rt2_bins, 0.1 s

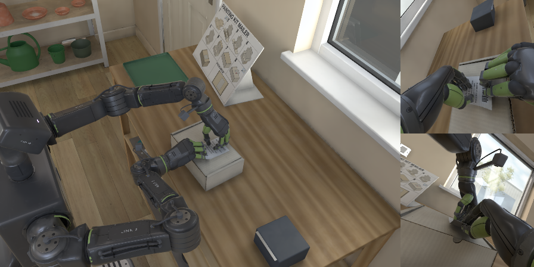R 555 -15 901, 82 11 -57, 58 -9 81, 0, tips 15 40 124, 21 50 125, 4 53 125, -13 51 121, -28 49 109. L 615 -8 892, -6 7 -100, -57 82 9, 14, tips 15 -31 124, 21 -59 125, 4 -62 125, -13 -62 122, -28 -65 109. Base. Camera 138 -763 1843, 34 62 -71, 88 -47 2

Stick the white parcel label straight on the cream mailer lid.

0 128 128 128 128 128 128 255 127 126 129 128 130 129 128 128 128 128 128 128 128 128 128 128 128 128 128 128 128 206 128 128 128 128 128 128 128 128 128 128 128 128 128 128 128 128 128 128
